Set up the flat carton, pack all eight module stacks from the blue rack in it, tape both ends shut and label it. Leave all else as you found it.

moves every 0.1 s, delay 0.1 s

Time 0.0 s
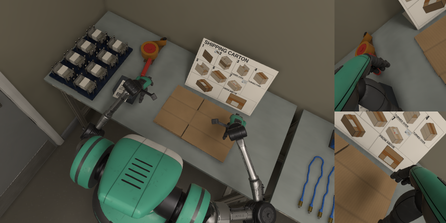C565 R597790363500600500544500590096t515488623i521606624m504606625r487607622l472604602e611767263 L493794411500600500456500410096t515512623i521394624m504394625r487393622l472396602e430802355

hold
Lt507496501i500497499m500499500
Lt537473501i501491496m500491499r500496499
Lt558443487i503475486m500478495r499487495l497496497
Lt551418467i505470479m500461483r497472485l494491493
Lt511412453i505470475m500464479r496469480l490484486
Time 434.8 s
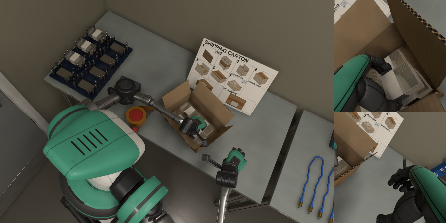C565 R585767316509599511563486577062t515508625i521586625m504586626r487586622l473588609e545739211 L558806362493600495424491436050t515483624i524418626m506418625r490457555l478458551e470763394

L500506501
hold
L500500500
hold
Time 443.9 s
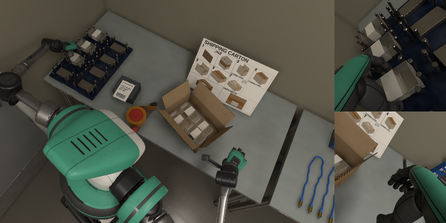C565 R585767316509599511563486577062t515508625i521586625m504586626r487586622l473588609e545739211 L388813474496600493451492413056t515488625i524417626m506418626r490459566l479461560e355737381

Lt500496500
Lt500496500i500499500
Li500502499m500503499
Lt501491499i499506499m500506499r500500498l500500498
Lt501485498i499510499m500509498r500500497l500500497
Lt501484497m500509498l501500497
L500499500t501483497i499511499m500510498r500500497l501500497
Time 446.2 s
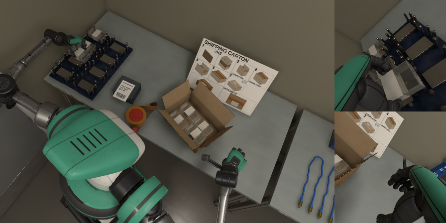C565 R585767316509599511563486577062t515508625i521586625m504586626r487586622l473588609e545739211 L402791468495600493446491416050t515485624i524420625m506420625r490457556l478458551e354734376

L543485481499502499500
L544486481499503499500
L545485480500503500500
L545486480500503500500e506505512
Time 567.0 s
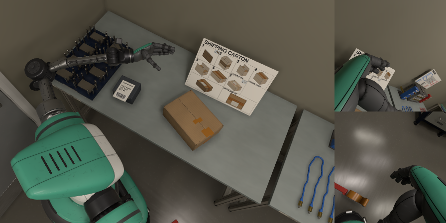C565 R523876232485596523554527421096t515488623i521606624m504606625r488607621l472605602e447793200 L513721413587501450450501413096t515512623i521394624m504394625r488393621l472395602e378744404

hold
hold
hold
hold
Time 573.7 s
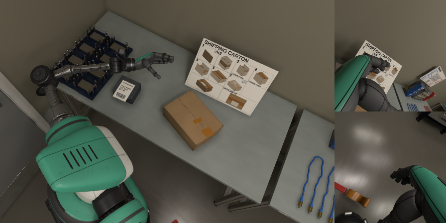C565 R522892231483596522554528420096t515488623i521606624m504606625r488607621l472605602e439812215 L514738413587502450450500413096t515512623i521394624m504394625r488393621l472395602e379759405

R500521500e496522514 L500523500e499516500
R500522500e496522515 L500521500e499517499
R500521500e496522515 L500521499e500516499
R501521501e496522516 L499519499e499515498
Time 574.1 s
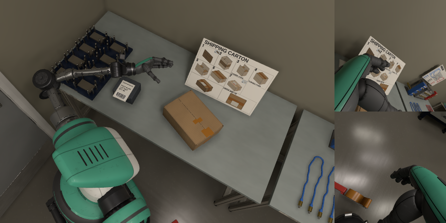C565 R522901231483596522554527420096t515488623i521606624m504606625r488607621l472605602e437821221 L514747414587502450450500413096t515512623i521394624m504394625r488393621l472395602e378766405

R501520500e496522516 L499519499e499514497
R501519500e496522519 L499517499e499514497
R501516501e495521520 L499515498e499513496
R501511501501500499500e495518520 L498508498501500499500e499510495
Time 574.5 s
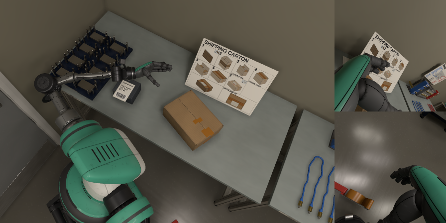C565 R522911231483596522554527421096t515488623i521606624m504606625r488607621l472605602e436830228 L514757413587502451451500413096t515512623i521394624m504394625r488393621l472395602e378772404

R501505501e495512518 L498502498
L498497498
hold
R499501499
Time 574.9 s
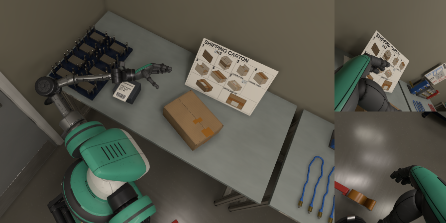C565 R523913232484596523554528421096t515488623i521606624m504606625r488607621l472605602e434836235 L513758413587501451451501413096t515512623i521394624m504394625r488393621l472395602e377775402

hold
hold
hold
L500501500
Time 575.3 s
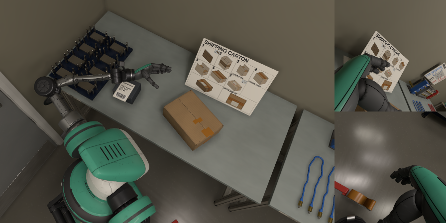C565 R523913232484596523554528421096t515488623i521606624m504606625r488607621l472605602e434836235 L513758413587501451451501413096t515512623i521394624m504394625r488393621l472395602e377774402

hold
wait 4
R500502500e501499494 L501503501
R499509499e505498476 L502511502e502508500
R498518498499500501500e511498461 L503521502499500501500e503515499
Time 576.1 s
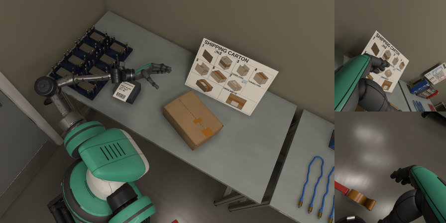C565 R523913231484596523554528421096t515488623i521606624m504606625r488607621l472605602e435835234 L513759413587501451451501413096t515512623i521394624m504394625r488393621l472395602e377775402

R498526499e517500457 L504529501e502519497
R500527500e522500460 L503529501e501517495
R500526500e523499466 L500527500e501518494
R500521500e522498472 L499521499e500521495
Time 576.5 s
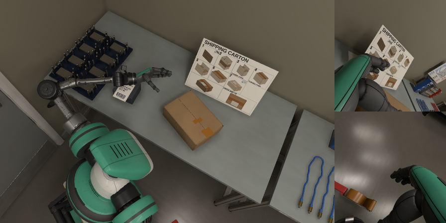C565 R522923231483596521554527420096t515488623i521606624m504606625r488607621l472605602e441835218 L514770414587502451451500413096t515512623i521394624m504394625r488393621l472395602e378781401

R500519501e520500479 L498517498e500527497
R502515501501500499500e517500485 L498512498e501532499
R502508501e511499492 L497503497501501499500e501530500
R502501501 L498498497
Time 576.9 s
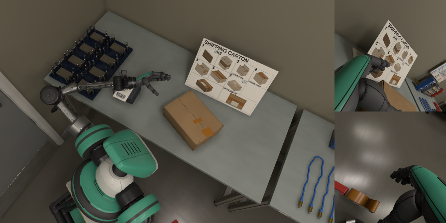C565 R522932231484596522554527420096t515488623i521606624m504606625r488607621l472605602e449835209 L514777413587502451451500413096t515512623i521394624m504394625r488393621l472395602e378792400

R501498501 L498496499
L499498499500500499500
hold
hold
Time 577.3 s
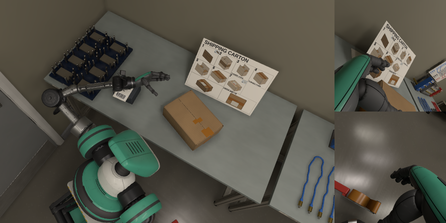C565 R523932232484596523554527421096t515488623i521606624m504606625r488607621l472605602e450835208 L513776413587501450450501413096t515512623i521394624m504394625r488393621l472395602e378796400

hold
hold
hold
hold
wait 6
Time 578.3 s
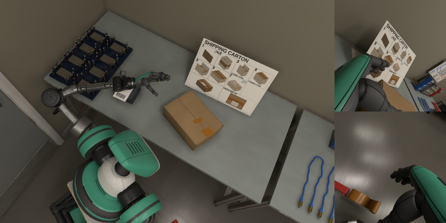C565 R523932232484596522554527421096t515488623i521606624m504606625r488607621l472605602e450835208 L513777413587501450450501413096t515512623i521394624m504394625r488393621l472395602e378795399

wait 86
R500509502500500499500t500504501i500495501m500495500r500495500l500496502
R500520504499500499500t500507502i499492502m500498500
R500530507498500499500t500501500i500496501m500498500r500498500l500499500
R500535508498500498500t499501500m500498500r500499500l501499501e507527508
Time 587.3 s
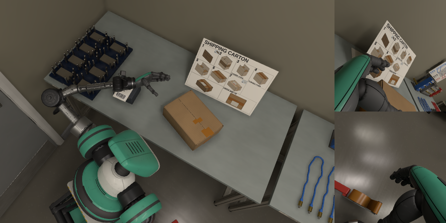C565 R523934232485596522555527421096t516490624i521603625m504604625r488604621l472602603e450838209 L513777413587501450450501413096t515512623i521394624m504394625r488393621l472395602e378795399

R500538509498500498500l501500500e512526506
R501539509497500498500i500501500l500499501e516525504 Le500501501
R501538509497500498500
R499540507497500498500e510527514
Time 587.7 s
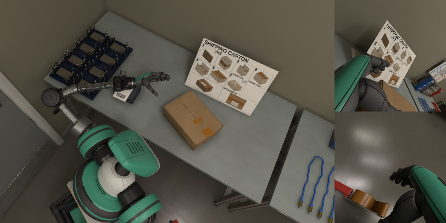C565 R523949235487597519555523420094t515492624i521601625m504602625r488602621l472601604e455849212 L513777413587501450450501413096t515512623i521394624m504394625r488393621l472395602e378795400

R500539507497500498500e511526514 Le500501500
R499540506496500497500e514525513
R498539505496500497500e515524512
R499536503496500497500
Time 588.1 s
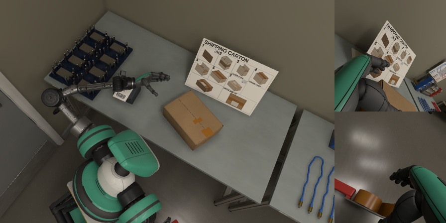C565 R523968238490599514556517419094t515492624i521601625m504601625r488602621l472601604e460860217 L513777413587501450450501413096t515512623i521394624m504394625r488393621l472395602e378796400

R498533501e511519515
R498529501e514515510
R500527500e516514507
R500527500e517514506
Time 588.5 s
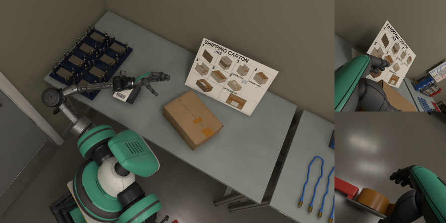C565 R523982239493599510556513418094t515492624i521601625m504601625r488602621l472601604e465868223 L513777413587501450450501413096t515512623i521394624m504394625r488393621l472395602e378795400

R501522500
R501515500
R499508500
hold
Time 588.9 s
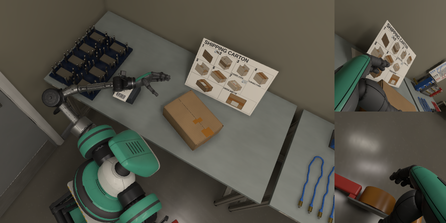C565 R523992239493599511556513418094t515492624i521601625m504601625r488602621l472601604e470873226 L513777413587501450450501413096t515512623i521394624m504394625r488393621l472395602e378796400

hold
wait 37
R501500500
R501504500
R501509500
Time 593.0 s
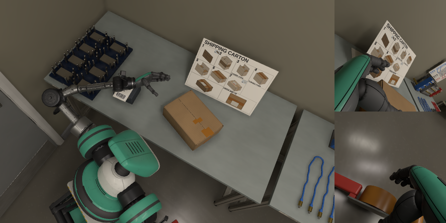C565 R523993239493599510556513418094t515492624i521601625m504601625r488602621l472601604e471873226 L513777413587501450450501413096t515512623i521394624m504394625r488393621l472395602e378796400

R500515500499500499500
R500517499
R500518500e513509511
R501518499e518509508
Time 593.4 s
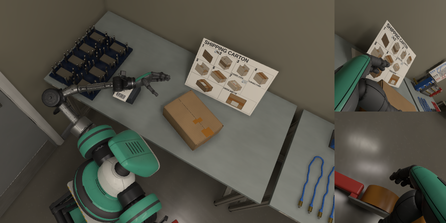C565 R523998239494599510556512418094t515492624i521601625m504601625r488602621l472601604e473876230 L513777413587501450450501413096t515512623i521394624m504394625r488393621l472395602e378796400

R501519499e520509507
R499519499
R500518500
R500517500499500500500
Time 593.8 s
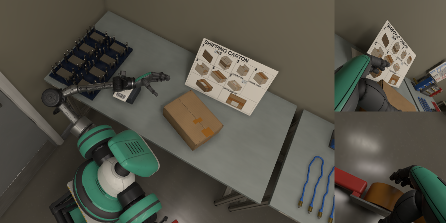C565 R523999239494599510556511418094t515492624i521601625m504601625r488602621l472601604e480880234 L513777413587501450450501413096t515512623i521394624m504394625r488393621l472395602e378796400

R500515500
R500511499
R501505499
hold
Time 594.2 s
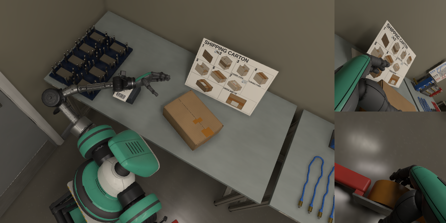C565 R523999238494599509556511418094t515492624i521601625m504601625r488602621l472601604e485883240 L513777413587501450450501413096t515512623i521394624m504394625r488393621l472395602e378796400

R500500500
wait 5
Rt500504500i500497500m500497500r500496500l500498501
Rt500506500i500495500m500495500r500494500l500496502
Rt500506500i500495500m500495500r500494500
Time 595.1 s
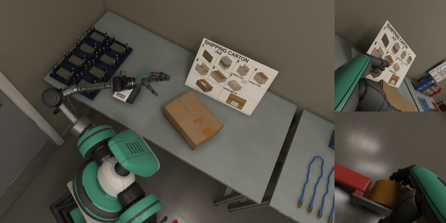C565 R523999238494599509556511418090t515495624i521599626m504600625r488600621l472600605e486884241 L513777413587501450450501413096t515512623i521394624m504394625r488393621l472395602e378796400

Rt500505500i500496500m500495500r500494500
Rt500506500i500495500m500495500r500494500l501497501
Rt500506500m500495500r500494500l501497501
Rt500506500i500496500m500495500r500494500
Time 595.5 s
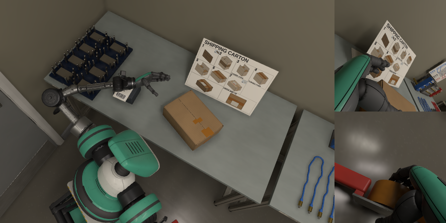C565 R523999238494599509556511418076t515502624i521593626m504593625r488592621l472595607e486884241 L513777413587501450450501413096t515512623i521394624m504394625r488393621l472395602e378796400

Rt500505500i500496500m500495500r500494500l500496502
Rt500505500i500495500m500495500r500494500l500491502
Rt500505500i500496500m500495500r500495500l500490502
Rt500505500i500495500m500495500r500495500
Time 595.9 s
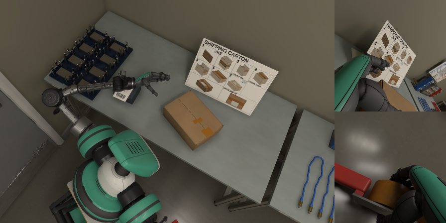C565 R523999238494599509556511418064t515508624i521587625m504587625r488585621l473588609e486884241 L513777413587501450450501413096t515512623i521394624m504394625r488393621l472395602e378796400

Rt500505500i500495500m500495500r500495500l500496500
Rt500504500i500495500m500495500r499500500l500496500
Rt500499500i500495500m500499500r500501500l500496500
Ri500495500l500496500
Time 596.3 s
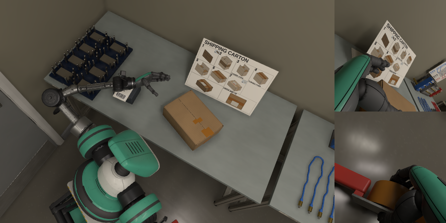C565 R523999238494599509556511418055t515512624i521582625m504583625r487582621l473581609e486884241 L513777413587501450450501413096t515512623i521394624m504394625r488393621l472395602e378796400

Ri500495500l500496500
Rt500501500i500499500l500499500
Rt501513499i500495499m500497499r500499500
Rt502525496i500489498m500494499r500497500
Rt503533493i499483497m500491499r500496500
Rt502531493r500496500
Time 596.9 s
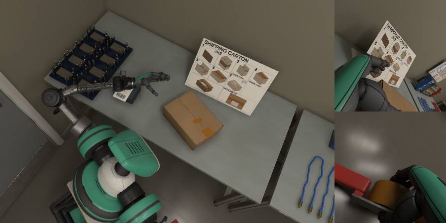C565 R523999238494599509556511418051t515514624i521578625m504583625r488582621l473578609e486884241 L513777413587501450450501413096t515512623i521394624m504394625r488393621l472395602e378796400

Rt502531492i499481496m500488498r500496500l500498500
Rt502531493r500496500
hold
R500499500r500496500
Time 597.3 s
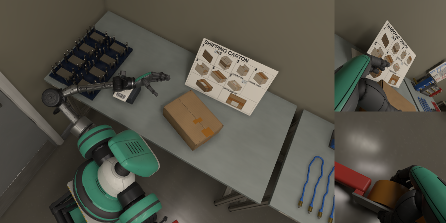C565 R523999238494599508556510418050t516515624i520578625m504582625r487581622l473577609e486884241 L513777413587501450450501413096t515512623i521394624m504394625r488393621l472395602e378796400

R500497500
R500495500
R500492500t500532492m501489498r501496499
R501490500
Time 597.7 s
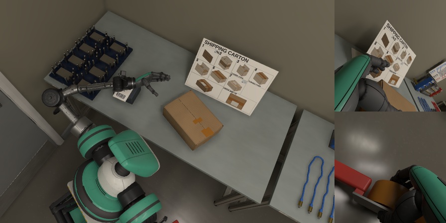C565 R523999239494599509556511418050t516514624i520578625m504582625r487580622l473576609e485883240 L513777413587501450450501413096t515512623i521394624m504394625r488393621l472395602e378796400

R500490499
R500489499
R499489499
R500490500
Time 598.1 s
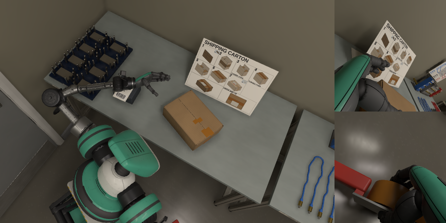C565 R523999238494599509556511418050t515515624i520578625m504582625r488579621l473577609e482881236 L513777413587501450450501413096t515512623i521394624m504394625r488393621l472395602e378796400

R500492500
R500494500
hold
hold
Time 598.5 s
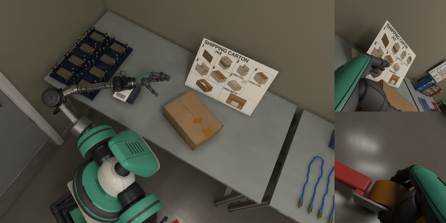C565 R523999238494599509556511418050t515515624i520578625m504582625r488579621l473577609e479880233 L513777413587501450450501413096t515512623i521394624m504394625r488393621l472395602e378796400

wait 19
Rt500532492i500481497
hold
hold
hold
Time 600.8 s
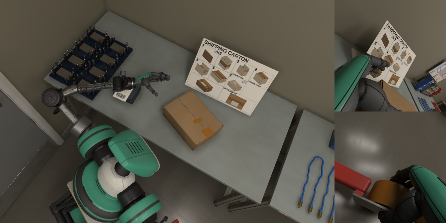C565 R523999238494599509556511418050t514515624i521578625m504582626r488579621l473577609e479880233 L513777413587501450450501413096t515512623i521394624m504394625r488393621l472395602e378796400

R500494499
R501490499
R502487497
R502485497e497493487
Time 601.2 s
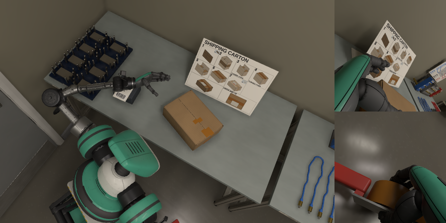C565 R523999238494599509556511418050t514515624i521578626m504582626r488579621l473577609e478879232 L513777413587501450450501413096t515512623i521394624m504394625r488393621l472395602e378796400

R502484497
R502485498
R501485496
R501485496
